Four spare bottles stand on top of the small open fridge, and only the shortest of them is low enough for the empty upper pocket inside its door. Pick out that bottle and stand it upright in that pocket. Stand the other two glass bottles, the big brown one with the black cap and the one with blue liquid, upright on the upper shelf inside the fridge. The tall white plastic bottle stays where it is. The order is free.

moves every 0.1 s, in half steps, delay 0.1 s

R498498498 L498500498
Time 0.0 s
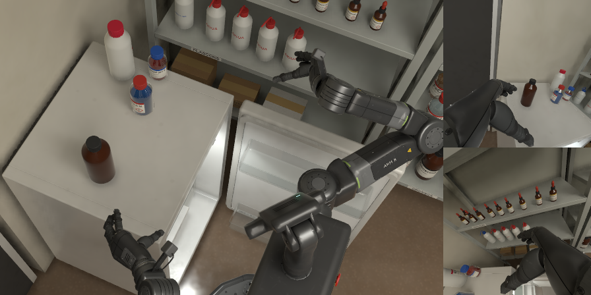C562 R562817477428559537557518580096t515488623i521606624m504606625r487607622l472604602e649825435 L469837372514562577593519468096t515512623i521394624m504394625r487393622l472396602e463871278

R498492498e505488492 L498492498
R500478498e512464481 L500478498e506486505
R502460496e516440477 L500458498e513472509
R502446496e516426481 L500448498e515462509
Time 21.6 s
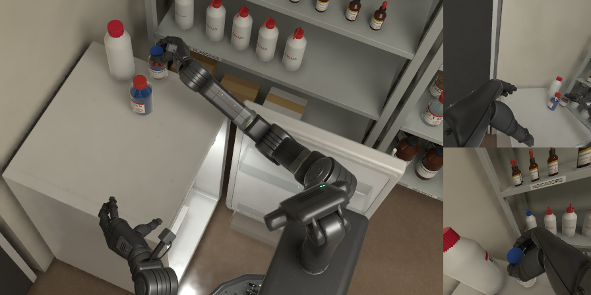C562 R471869524424558528535500594036t515521625i521571626m504572626r488571622l473572609e560872447 L469818372514562577593519468096t515512623i521394624m504394625r487393622l472396602e469856281

Rt501516496i500494498m500498498
Rt502526492i499490497m500496498r500499499
Rt502524493m500494498r500496499
R502494498t502524493i499486497m500491498l500497500
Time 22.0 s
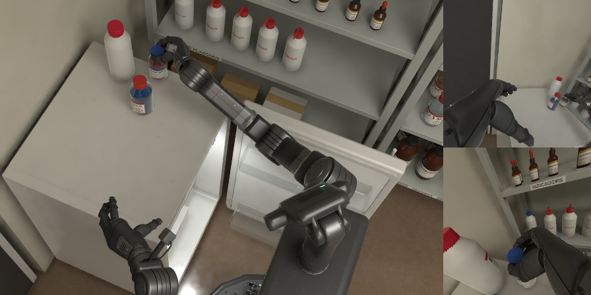C562 R471869524424558528535500594034t515523624i521571625m504573625r488570622l473570609e560872447 L469818372514562577593519468096t515512623i521394624m504394625r487393622l472396602e469856281

R502490498
R500482498
R500474498
R502466496
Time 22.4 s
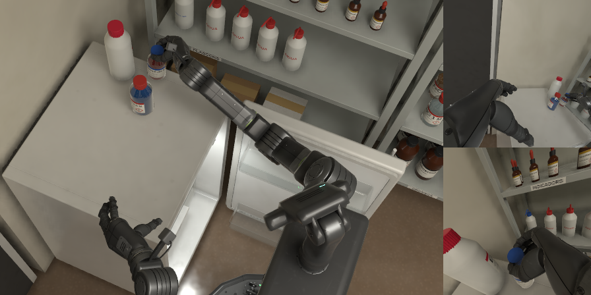C562 R470867524424558528535500594033t516524624i520571625m503572625r488568622l472568609e560871447 L468819372514562577593519468096t515512623i521394624m504394625r487393622l472396602e469856281

R504464496
R504474496
R502488498
hold
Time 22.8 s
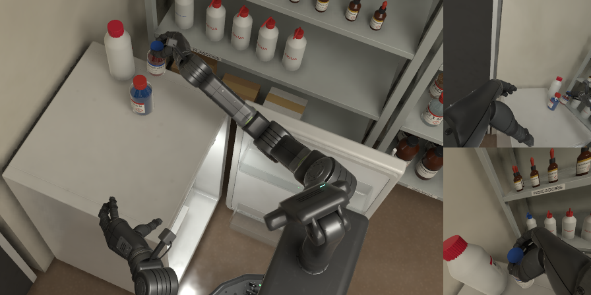C562 R471863524424558528535500594033t516524624i520571625m503572625r488568622l472568609e559870448 L469818372514562577593519468096t515512623i521394624m504394625r487393622l472396602e469856281

hold
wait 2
R502494496t501524493m501491497r500497499
R503492494
hold
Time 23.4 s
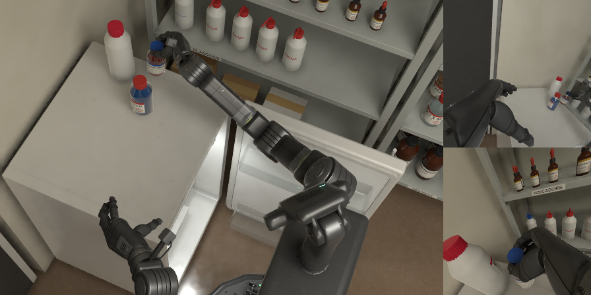C562 R471863524424558528535500594033t515523624i520571625m504572625r488568622l472568609e559870449 L469818372514562577593519468096t515512623i521394624m504394625r487393622l472396602e469856281

hold
hold
R521488482500508496500
R543480466498516494500
R568470452498520494500e525518492
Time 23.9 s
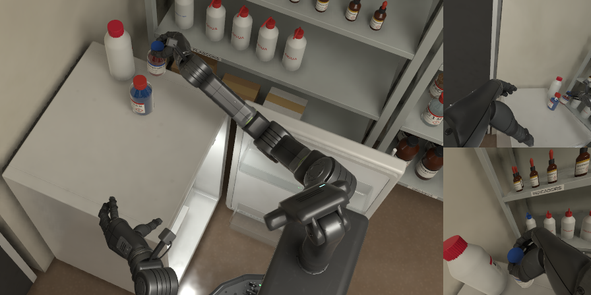C562 R472862523425559529536500593033t515524624i520571625m504572625r488567621l472568609e560870448 L469819372514562577593519468096t515512623i521394624m504394625r487393622l472396602e469856281

R584466443498522494500e533520491
R593468434498524496500e535524487
R592474428498526498500e533528481
R586484423500526500500e532530475
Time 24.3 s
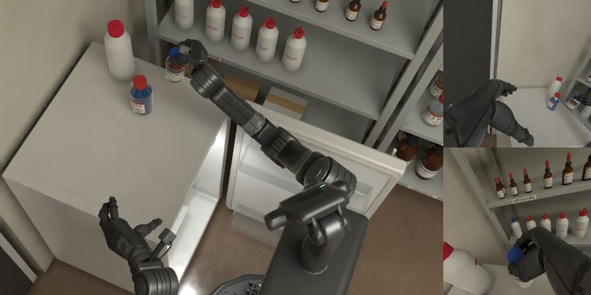C562 R488856512432562539550500586033t515524624i520571625m504572625r488567621l472568609e566875446 L469818372514562577593519468096t515512623i521394624m504394625r487393622l472396602e469856281

R585492417500526500500e530530469
R583500413500526498500e525532464
R579504413500526498500e507540441
R579508413500528500500e489550415
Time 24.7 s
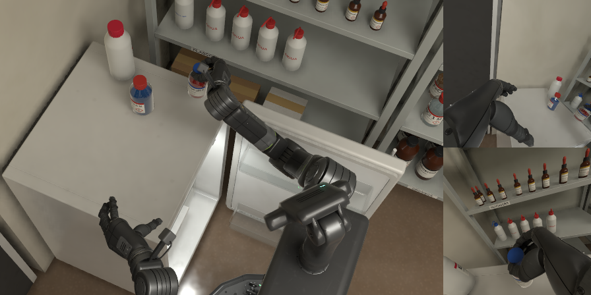C562 R506855497441562551565500576033t515524624i520571625m504572625r488567621l473568609e572881440 L469818372514562577593519468096t515512623i521394624m504394625r487393622l472396602e469856281

R579512413498530500500e481554393
R581522417498530500500e490550382
R582532423500530500500e518540396
R583546435500530500500e549532418
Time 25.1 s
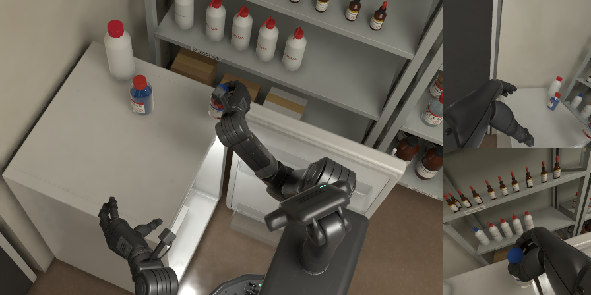C562 R522858480451562561579500562033t515524624i520571625m504572625r488567621l473568609e570891420 L469818372514562577593519468096t515512623i521394624m504394625r487393622l472396602e469856281

R584558445500530500500t500524493i500486496r500498500e570524428
R581568457498530500500e582516427
R575574466498528498500e586508425
R574582476500526498500e588500427
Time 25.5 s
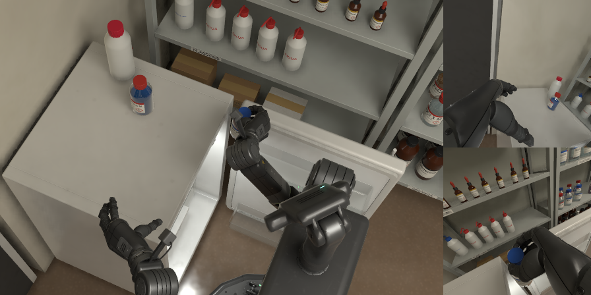C562 R539869469465562570590501544033t514523624i521570625m504572625r487568622l473568609e583897404 L469818371514562577593519468096t515512623i521394624m504394625r487393622l472396602e469856281

R571588484500526498500e583494431
R562590493500522500500e569490442
R550592498500518500500e563486463
R530594500500512500500e550486478
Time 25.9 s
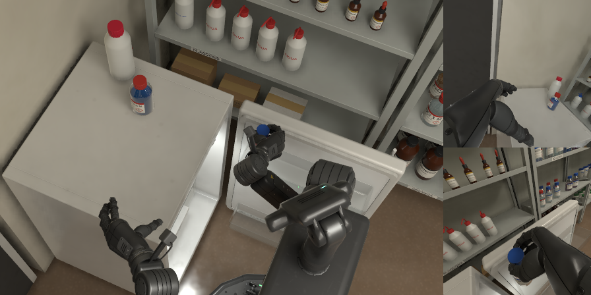C562 R554887466478562575596500528033t514523624i521570625m504572625r487568622l473568609e600895390 L469818371514562577593519468096t515512623i521394624m504394625r487393622l472396602e469856280

R512590501e533488483
R502582500t503524493r500497499e517494483
R500572498498500500500e509496487
R498556498e505498492
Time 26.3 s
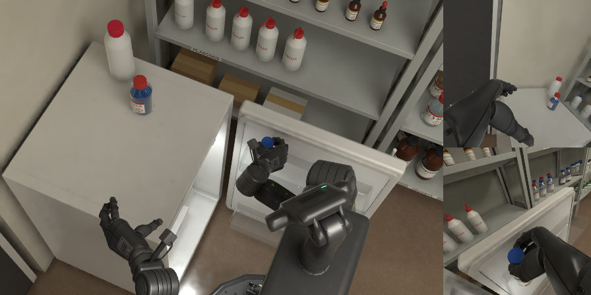C562 R558906466482562576597500523033t514523624i521570625m504572625r487568622l473568609e608893385 L469818371514562577593519468096t515512623i521394624m504394625r487393622l472396602e469856281

R498546498e502498496
R500536498
R500524500
R500512500
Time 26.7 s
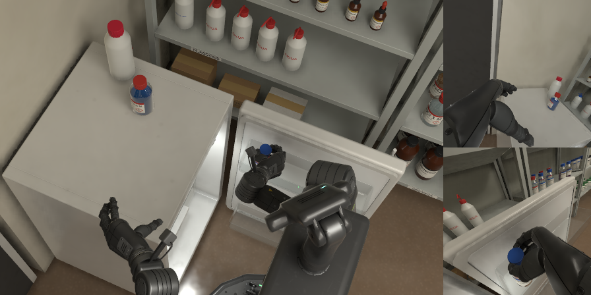C562 R558917466482562576597500523033t515523624i521570625m504572625r487567621l473568609e609893384 L469818371514562577593519468096t515512623i521394624m504394625r487393622l472396602e469856281

hold
hold
hold
R498502500t501518496i500490498m500493498r500498500
Rt500506499i500497499m500498499r500499500
